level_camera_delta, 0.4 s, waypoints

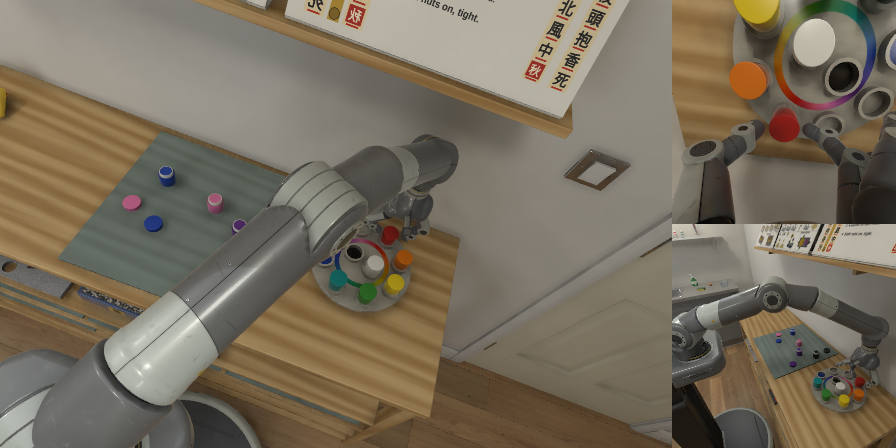R 311 858 564, 1 100 0, -97 1 22, 51, tips 0 -39 175, 30 125 157, 0 36 178, -30 122 159. Base. Camera 926, 16 82 54, 98 -19 0

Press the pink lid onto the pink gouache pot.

R495472499500500500501t500501500i500500500m500500500r500503497 B500500500
